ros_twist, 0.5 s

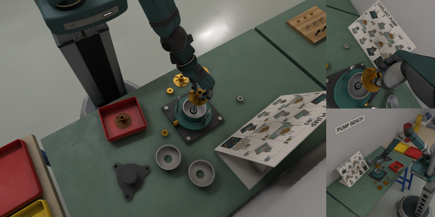R 563 270 192, 0 0 -100, 89 45 0, 13, tips 16 32 124, 22 61 126, 4 58 124. Base. Camera 841 -34 837, -39 22 -89, 48 88 0

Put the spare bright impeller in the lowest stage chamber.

twist: {linear: {x: -0.001, y: -0.001, z: -0.012}, angular: {x: 0.00, y: 0.00, z: 0.00}}
gripper: {position: 0.000}
thumb: {thumb_x: 0.000, thumb_y: 0.000, thumb_z: 0.000}
index: {index_x: 0.000, index_y: 0.000, index_z: 0.000}
middle: {middle_x: 0.000, middle_y: 0.000, middle_z: 0.000}
cmd_vel: {linear: {x: 0.000, y: 0.000}, angular: {z: 0.000}}
